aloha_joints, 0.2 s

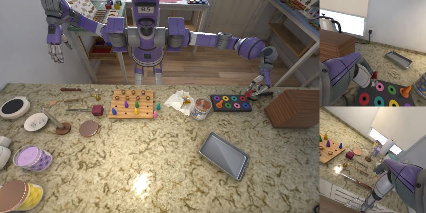R joints 110 119 -36 121 109 -86 18, 297 -437 207, 0 0 -100, 99 -12 0, 96, tips 15 -12 123, 21 106 124, 4 106 125, -13 107 122. L joints 104 87 -56 60 122 -66 5, 512 568 113, 26 -63 -73, -93 -38 0, 3, tips 15 -35 124, 16 -60 125, 7 -45 63, -10 -44 55. Torso joints 330. Base. Camera 1003 16 694, -57 6 -82, 5 100 4
[1.813, 1.520, -0.971, 1.053, 2.136, -1.158, 0.085, 0.03, 0.015, -0.035, 0.124, 0.016, -0.060, 0.125, 0.007, -0.045, 0.063, -0.010, -0.044, 0.055, 1.928, 2.078, -0.630, 2.113, 1.899, -1.507, 0.314, 1.00, 0.015, -0.012, 0.123, 0.021, 0.106, 0.124, 0.004, 0.106, 0.125, -0.013, 0.107, 0.122, 0.330, 0.000, 0.000, 0.000]

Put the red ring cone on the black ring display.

[1.744, 1.580, -1.000, 1.017, 2.322, -1.153, -0.015, 0.00, 0.016, -0.048, 0.120, 0.018, -0.046, 0.120, 0.007, -0.045, 0.063, -0.010, -0.044, 0.055, 1.926, 2.077, -0.629, 2.113, 1.898, -1.508, 0.314, 1.00, 0.015, -0.012, 0.123, 0.021, 0.106, 0.124, 0.004, 0.106, 0.125, -0.013, 0.107, 0.122, 0.330, 0.000, 0.000, 0.000]
